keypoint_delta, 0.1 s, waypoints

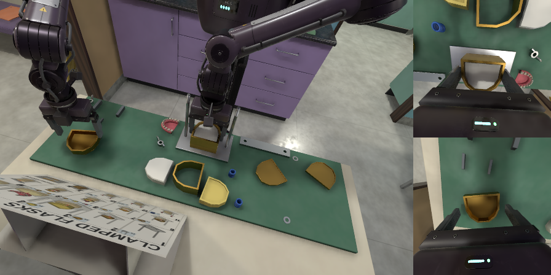R -321 543 423, 0 100 0, 100 0 3, 105. L 65 526 445, 1 100 1, -97 1 24, 89. Base. Camera 1466, 10 77 63, 99 -12 0

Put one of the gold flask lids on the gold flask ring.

R499501500 L499500500514500496486500504 B500500500
